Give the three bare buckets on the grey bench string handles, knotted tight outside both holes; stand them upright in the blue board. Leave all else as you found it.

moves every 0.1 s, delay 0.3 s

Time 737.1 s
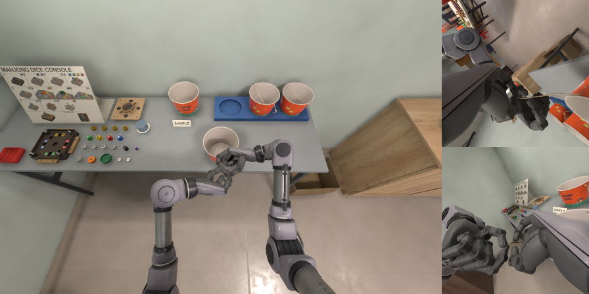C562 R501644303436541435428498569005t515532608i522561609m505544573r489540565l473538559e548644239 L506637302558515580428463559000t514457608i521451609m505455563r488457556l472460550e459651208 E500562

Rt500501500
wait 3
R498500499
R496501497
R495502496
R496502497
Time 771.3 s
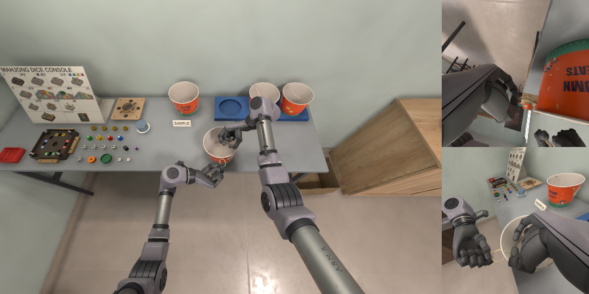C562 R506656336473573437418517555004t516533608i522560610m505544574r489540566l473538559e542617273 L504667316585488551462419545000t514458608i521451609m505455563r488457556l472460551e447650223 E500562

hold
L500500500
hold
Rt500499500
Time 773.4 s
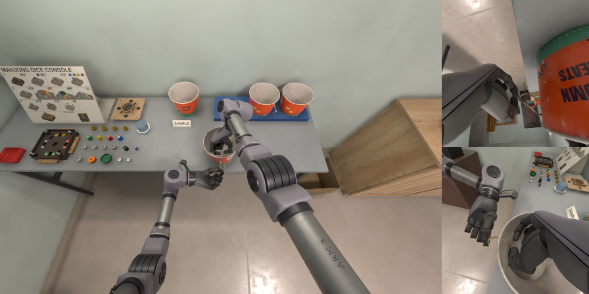C562 R502670334517588455403524510005t515532608i522560610m505544574r489540566l473538559e530594282 L504675316590472535462412527000t514458608i521451609m505455563r488457556l472460551e446649226 E500562

R501505498500498502500
R501508495501496504500e502514497
R501508495500496504500e502515494
R501507496e501511495
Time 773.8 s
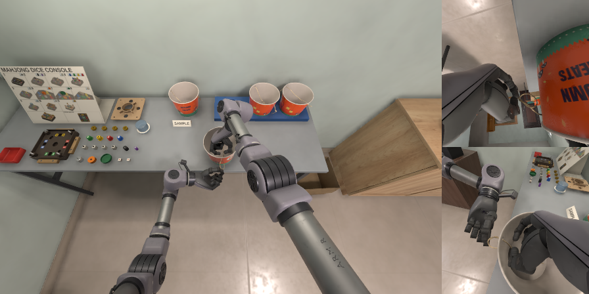C562 R502671333517588456403523509005t515532608i522560610m505544574r489540566l473538559e530595282 L504675316590472535462412527000t514458608i521451609m505455563r488457556l472460551e446649226 E500562

R501504498e500506498
Re500502499
R501500500
hold
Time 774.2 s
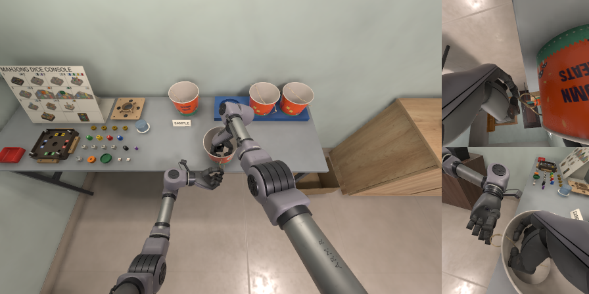C562 R502673331515589456402520507005t515532608i522560610m505544574r489540566l473538559e530599280 L503675315590472534462412528000t514458608i521451609m505455563r488457556l472460551e445650226 E500562

hold
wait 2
R500501500
hold
hold
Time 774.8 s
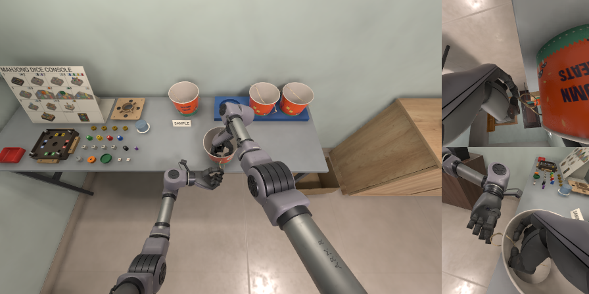C562 R503673332515589456402520506005t515532608i522560610m505544574r489540566l473538559e531599281 L504675316590472535462412527000t514458608i521451609m505455563r488457556l472460551e446649226 E500562

hold
Rt500504500i500496500
Rt500505500i500495500
Ri500495499
Rt500503500i500494499
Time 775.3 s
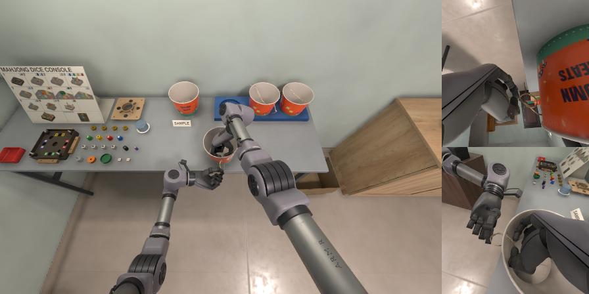C562 R503673332515589456402520506005t515532608i522560610m505544574r489540566l473538559e531598281 L504675316590472535462412527000t514458608i521451609m505455563r488457556l472460551e446649226 E500562

Rt500503500i500495500
Ri500495500
Rt500504500i500496500
Rt500504500i500495499
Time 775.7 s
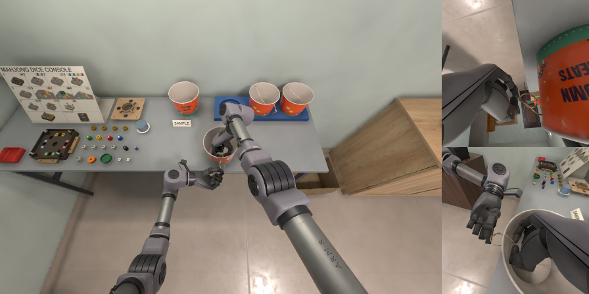C562 R503673332515589456402520506000t516538608i521553609m505544574r489540566l473538559e531598281 L504675316590472535462412527000t514458608i521451609m505455563r488457556l472460551e446649226 E500562

Rt500505500
Rt500505499
Rt500506499
Rt501502498i500498498
Rt501504497i500495496m500500499r500500499l500500499
Rt501507496i499492495m500500497r500500497l500500497
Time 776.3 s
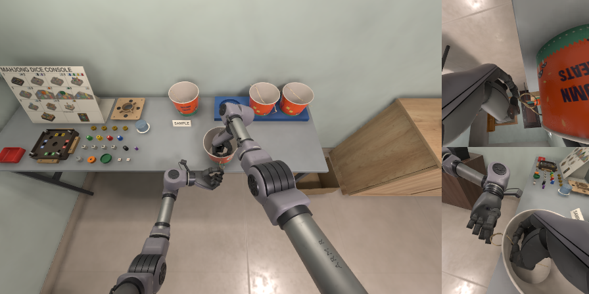C562 R503673332515589456402520506000t515541609i521550610m505544574r489540566l473538559e531598281 L504675316590472535462412527000t514458608i521451609m505455563r488457556l472460551e446649226 E500562

Rt501508496i499492495
Rm500500497r500500497
Rm500500497r500500497l500500498
Rm500500497l500500498
Rm500500497r500500497l500500498
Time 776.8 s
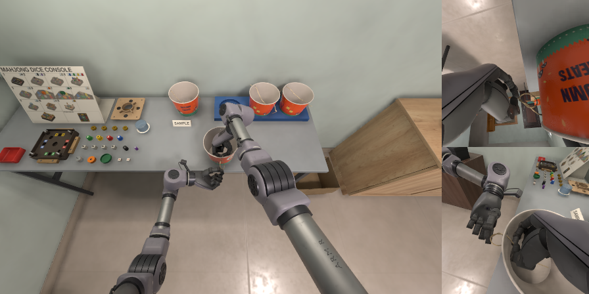C562 R503673332515589456402520506000t514542608i521549610m505544571r489540564l473538557e531598281 L504675316590472535462412527000t514458608i521451609m505455563r488457556l472460551e446649226 E500562

Rm500500497r500500497l500501498
Rm500500497l500501498
R499499501501501501500t502509495i499492494m500500497r500501497l500501498 Lt502492496i499508495
R500496503501502502500m500500497l500501498 Li499508494
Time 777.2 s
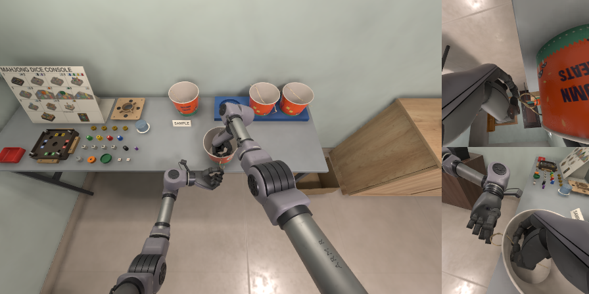C562 R503673332515589456402520506000t514542608i521549610m505544568r489540561l473538555e531598281 L504675316590472535462412527000t514458608i521451609m505455563r488457556l472460551e446649226 E500562

R501492505502506504500t503509495m500501498 L500500500501501500500
R504486510504510506500m500501498r500501499 L500499501502503501500t503491496
R506483512506513509500r500502499l500501499 L498497502504507502500
R508481514506515511500 L497495503506513503500
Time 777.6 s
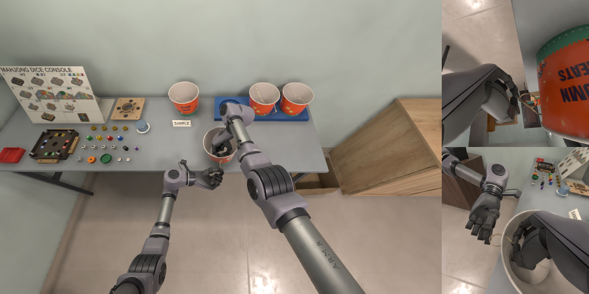C562 R502672333512589457402518508000t514542608i521548609m505544564r488541557l473539552e532605278 L504675315590472535462412527000t514458608i521452609m505455563r488457556l472460551e446649226 E500562

R510481515507516512500 L496493506508518504500
R512482516507516513500 L496492508509520505500
R512485516507516513500 L495491509509520505500
R511488518506516512500 L495491510509520504500
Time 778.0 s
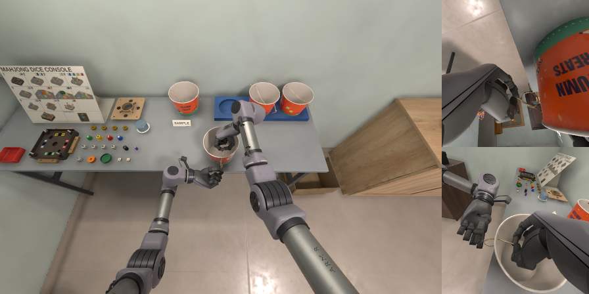C562 R504666337496593463403505525000t514542608i521548609m505545563r488543556l472540551e535615273 L503674316593473524467409526000t514458608i521452609m505455563r488457556l472460551e445648231 E500562

R509490519505514510500 L496491510508518503500
R508491518505511508500 L498493509507515503500
R506493514503507506500 L499496506505511502500
R505495510502504504500 L500498502503507501500
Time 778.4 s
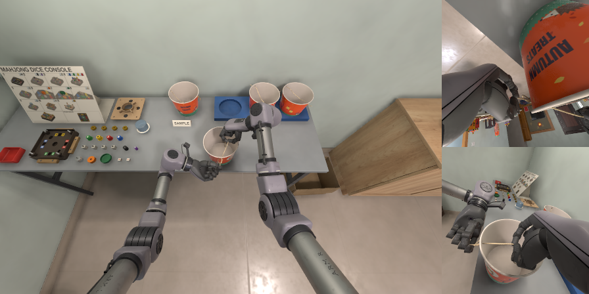C562 R508659346470593478414484549000t514542608i521548609m505545563r488543556l472540551e544624267 L501670318597479489481404520000t513457608i521452609m505455563r488457556l472460551e443638251 E500562

R504496508501502502500 L500500501502504501500
R503498505501502501500 L500500501502503501500
hold
hold
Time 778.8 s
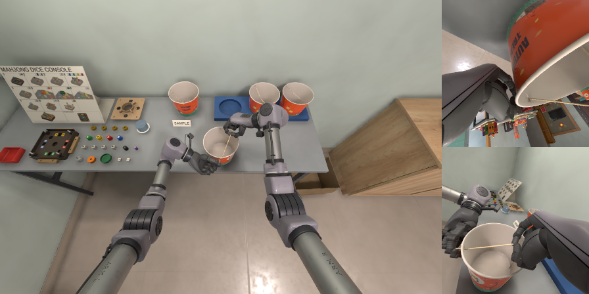C562 R510656352461591485420475555000t514542608i521548609m505545563r488543556l472540551e546624268 L501669320595482475486402517000t513457608i521452609m505455563r488457556l472460551e443634257 E500562

R500500500
hold
hold
hold
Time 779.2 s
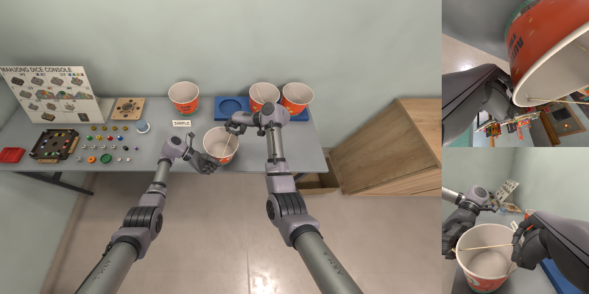C562 R511655353460591486422474556000t514542608i521548609m505545563r488543556l472540551e547624268 L501669320594483472487402516000t513457608i521452609m505455563r488457556l472460551e443633259 E500562

hold
hold
R500499501 L500500499
R500499502 L500501498
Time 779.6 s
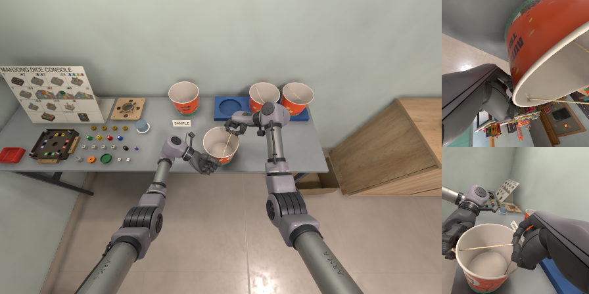C562 R511655353460591486422474556000t514542608i521548609m505545563r488543556l472540551e547624268 L501669320594483472487402515000t513457608i521452609m505455563r488457556l472460551e443633259 E500562

R501499503 L499502497
R502498503 L498502497
R502498503 L498502497
R501499502 L499501498
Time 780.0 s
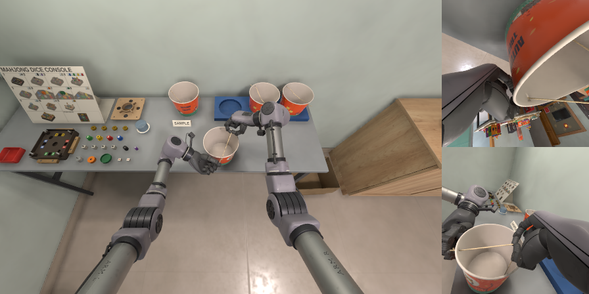C562 R511655354460591486422474556000t514542608i521548609m505545563r488543556l472540551e547623269 L501669319594483472487402515000t513457608i521452609m505455563r488457556l472460551e443634258 E500562

hold
hold
hold
R500500501
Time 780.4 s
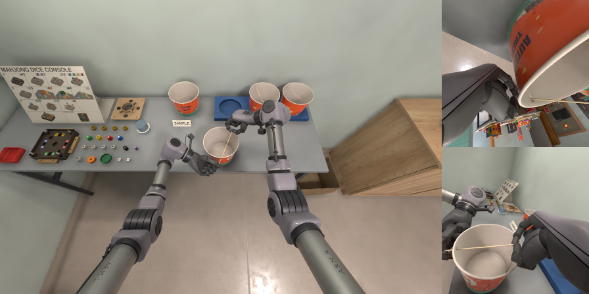C562 R512655355460591486422474556000t514542608i521548609m505545563r488543556l472540551e548622270 L500670318594483472487402515000t513457608i521452609m505455563r488457556l472460551e443634257 E500562

L500500499
L499501498
L499502497
hold
hold
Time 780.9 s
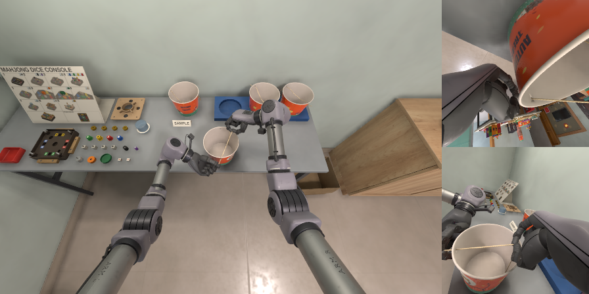C562 R512655355460591486422474556000t514542608i521548609m505545563r488543556l472540551e548622270 L500670318594483472487402515000t513457608i521452609m505455563r488457556l472460551e443635257 E500562

R500499500
hold
hold
L499500499
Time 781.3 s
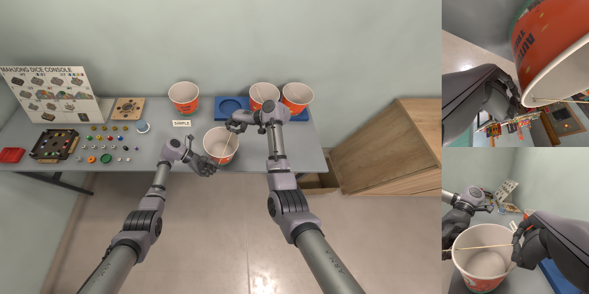C562 R512655355460591486422474556000t514542608i521548609m505545563r488543556l472540551e548622270 L500670318594483472487402515000t513457608i521452609m505455563r488457556l472460551e443635256 E500562

L499501498
L499501497
L499501498
L499501499
hold
